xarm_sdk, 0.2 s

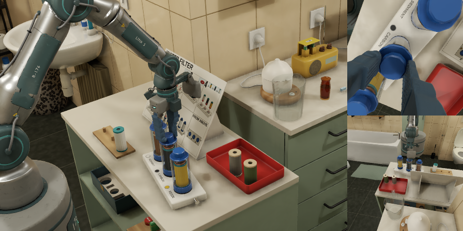R 500 239 962, 0 0 -100, 82 58 0, 37. Base. Camera 394 -1164 1838, 7 86 -50, 99 -14 -10
arm.set_servo_cartesian([500.1, 238.7, 962.1, -179.9, -0.3, 125.1])
arm.set_gripper_position(346)
base.move(0.0, 0.0, 0.0)

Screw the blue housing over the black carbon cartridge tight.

arm.set_servo_cartesian([501.7, 230.9, 961.9, -179.9, -0.3, 93.4])
arm.set_gripper_position(0)
base.move(0.0, 0.1, 0.0)
